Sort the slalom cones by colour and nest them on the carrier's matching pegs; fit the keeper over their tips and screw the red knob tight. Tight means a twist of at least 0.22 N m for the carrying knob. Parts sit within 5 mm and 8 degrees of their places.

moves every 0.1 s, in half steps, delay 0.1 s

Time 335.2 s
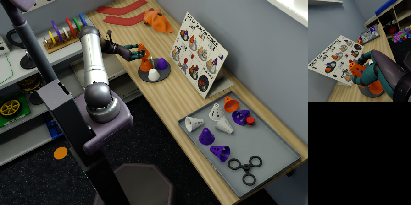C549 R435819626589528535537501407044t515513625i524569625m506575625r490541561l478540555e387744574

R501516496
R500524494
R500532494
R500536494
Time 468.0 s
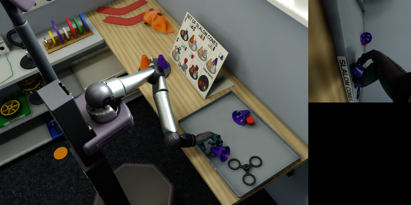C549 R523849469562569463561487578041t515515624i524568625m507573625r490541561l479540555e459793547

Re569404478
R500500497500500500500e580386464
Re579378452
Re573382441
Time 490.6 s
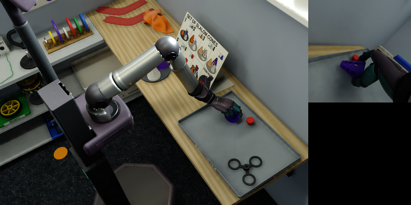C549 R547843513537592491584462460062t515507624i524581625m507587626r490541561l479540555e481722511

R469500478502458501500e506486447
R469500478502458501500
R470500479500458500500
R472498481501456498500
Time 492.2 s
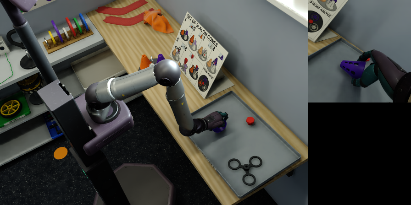C549 R527843501527592527578462551062t515507624i524581625m507587626r490541561l479540555e481719472

R482506487502472501500
R485508490500480500500
R490510494500486500500
R493510496
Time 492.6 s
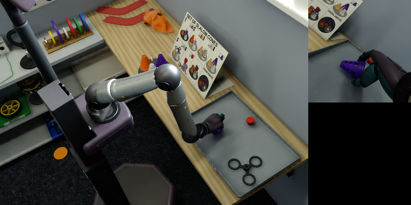C549 R525844499523592530570463561062t515507624i524581625m507587626r490541561l479540555e481721470

R494508498
R496506499
hold
hold
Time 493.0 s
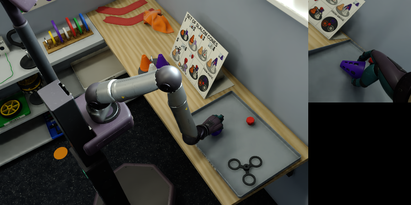C549 R524846499522593531569463562062t515507624i524581625m507587626r490541561l479540555e482723470

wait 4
R496496502t501505500m499498499
hold
hold
hold
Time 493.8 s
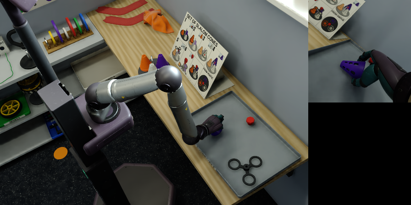C549 R524846499522593531569463562062t516507624i524581625m506587625r490541561l479540555e481722470

hold
Rt500502500i500499500m500499500
Rt499500500i500499500m501500500
Rt500498500i500502500m500502500
Rt500496500i500505500m500505500
Rt500490500i500514500m500510500r500500501l500500501
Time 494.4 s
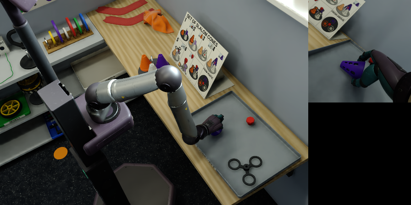C549 R524846499522593531569463562065t515506624i524583625m506589625r490541561l479540555e481722470

Rt500488500i500517500m500511500r500500502l500500502
hold
Rr500500502l500500502
Rr499500502
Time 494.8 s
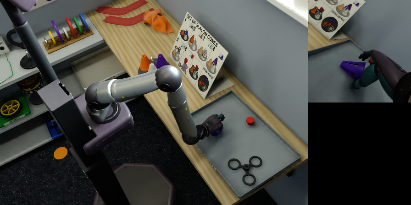C549 R524846499522593531569463562092t515493624i524601625m506600625r490541563l478540558e481722470

hold
Rr500500502l500499501
hold
Rr500499501
Rr500499501l501500501
Rl501500501
hold
R497500500498500499500
R497500500497502497500
R496500502492502493500
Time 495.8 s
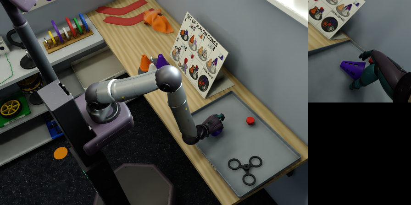C549 R524846499522593530569463562092t515493624i524601625m506600625r490540566l479539560e481722470

R495498506488504492500
R494498510481506488500
R492500515475510486500
R491502516470512482500
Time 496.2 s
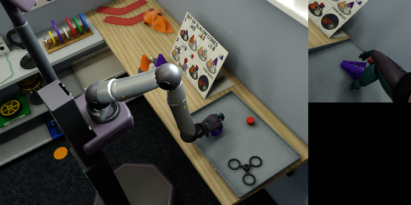C549 R524846500528594522569465563092t515493624i524601625m506600625r490540566l479539560e481720474

R491502516466514481500
R490502515465516482500
R490502515463516481500
R490504515464516484500t500505500i500495500m500494500
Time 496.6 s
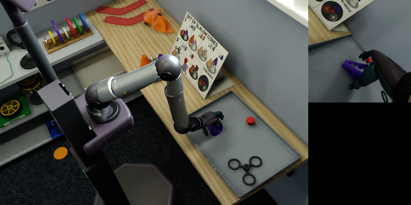C549 R523846502538592501571470564092t515493624i524601625m506600625r490540566l479539560e482719486

R490506515462516483500
R491508516464516484500t500505500i500495500m500494500
R491510516462518485500t499505500i500495500m500496500
R491510516462518485500t499502500i500499500m500498500
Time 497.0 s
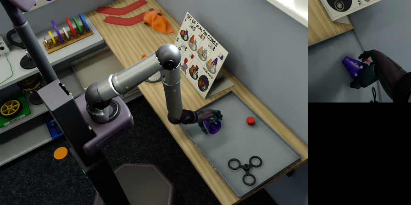C549 R522847503546586477574477563081t516499624i524595625m506594625r490540566l479539560e482721502

R490512518464518487500t500505500i500498500m500497500r500500498l500500498e489530594
R491514516467516487500t500504500i500498500m500497500r500500497
R492514515472514489500t500504500l500500497
R494512510478510491500t500499500i500499500m500501500r500500502l500500501
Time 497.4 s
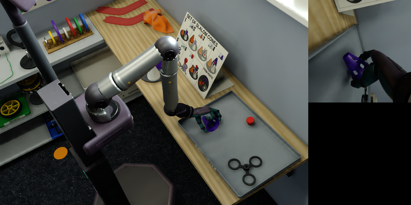C549 R522848505549575455579483559073t515503624i524592625m506591625r490540563l479539558e480725517

R495508506484508494500r500500503
hold
R499500502496502499500r500500503l500500501
Rr500500503
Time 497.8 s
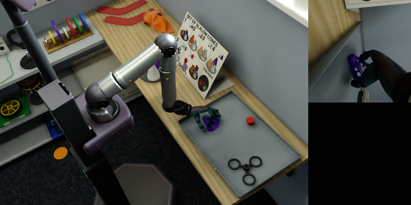C549 R521849506549569447581486557074t515502624i524591625m506592625r490540565l478539559e479728522

Rr500500502
Rt500505500i500495500m500495500r500500499
Rr500500499
Ri500495500m500495500
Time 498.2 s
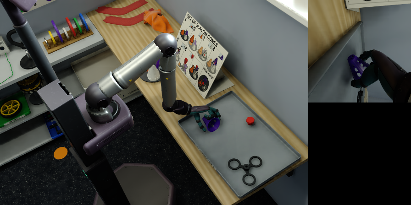C549 R521849506549569446581487557069t515504625i524588625m506589625r490540567l478539559e479727522

R498500499t500504500i500495500m500495500
Rt500504500i500495500m500495500
Rt500499500i500495500m501500500
Ri500495500m500501500
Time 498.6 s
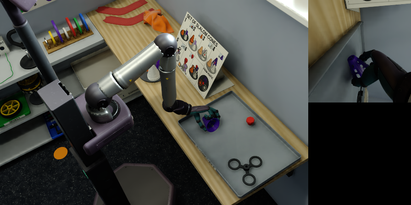C549 R521849506549569446581487557062t515507624i524582625m506586625r490540566l478539559e479728522

Ri500495500
Ri500495500
Rt500503500i500499500m500499500r500500499
Rt500506500m500498500r500500497l501500498
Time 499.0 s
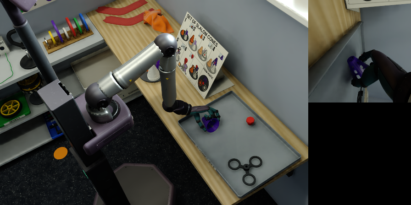C549 R521849506549569446581487557062t515505624i524578626m506587625r490540566l478539559e479728522

Rt500507500m500497500
Rt500505500i500498500m500497500r500500497l501500497
Ri499496500m500497500r500500497
Rl500501498
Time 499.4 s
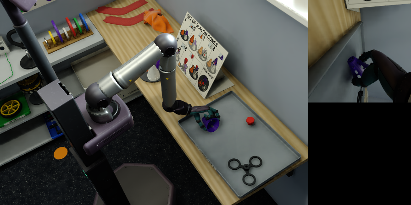C549 R521849506549569446581487557058t515509624i524578626m506585625r490540563l479539556e479728522

Rt500504500m500497500r500501498
Rt500505500m500497500
Ri500498500m500497500
hold
Ri500497500
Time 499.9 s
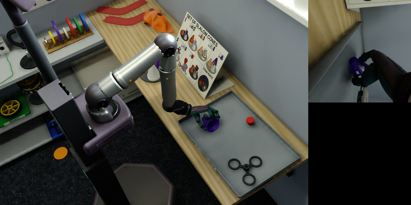C549 R521849506549569446581487557055t515510624i523576626m506584626r490541561l479540555e479728522

Rm500497499
hold
R500500497
hold
hold
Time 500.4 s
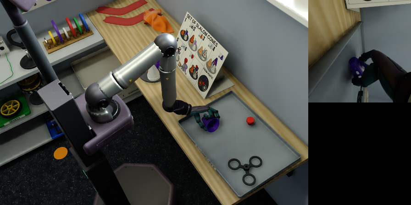C549 R521849506549569446581487557055t515509624i523575626m506583625r490541561l479540555e479728522

R500494500
R500490500
R499480502502500501500
R496470502
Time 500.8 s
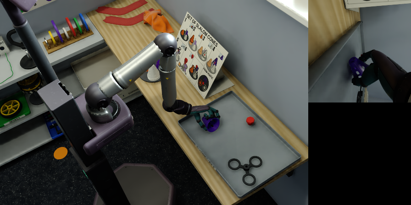C549 R521848506549569446581487557055t515509624i523575626m506583625r490541561l479540555e479726522

R495458503504500501500
R495450506504498501500
R492444512507498504500
R491442519509496505500
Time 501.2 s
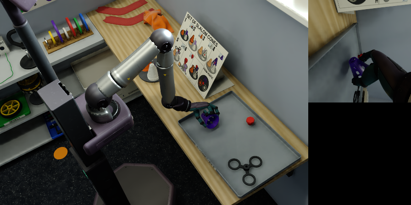C549 R520840508549571449581486557055t515509624i523575626m506583625r490541561l479540555e475718521

R486444528513496509500
R481450537516494512500
R473456548521494516500
R465462558527492518500e466438460
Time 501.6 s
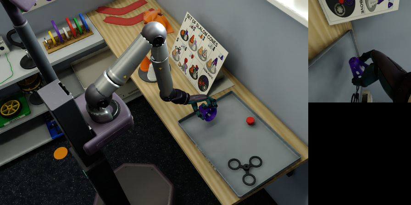C549 R517832514545578457580486558055t515509624i523575626m506583625r490541561l479540555e469705517

R460466566530490521500
R458472569531490525500
R459474573533488526500
R457476576532488528500
